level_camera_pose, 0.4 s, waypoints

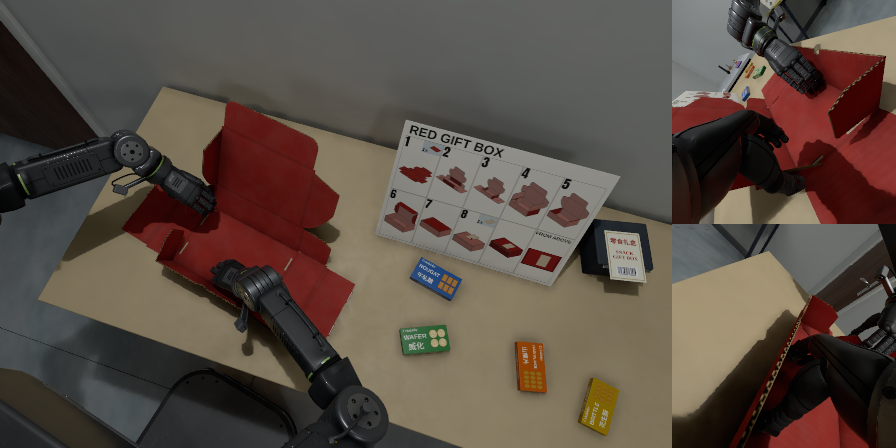R -230 1014 273, 1 100 7, -88 -2 48, 81, tips 13 -8 102, 18 89 104, 3 90 105, -10 90 102, -23 88 86. L -325 956 452, 7 99 9, -86 2 51, 48, tips 12 -8 105, 17 -67 105, 3 -69 105, -11 -70 102, -22 -70 93. Base. Camera 1027, 0 92 39, 100 0 0
R442754318501600507412498548081t500500500i500500500m500500500r500500500l500500500 L419739363507599509414502551048t500500500i500500500m500500500r500500500l500500500 B500500500

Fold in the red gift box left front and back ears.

R443755318503600506412500548081t499502501m499497502l500500499 L419739363507599509414502551035t500494500i500508500m500508500r500508500l499505498
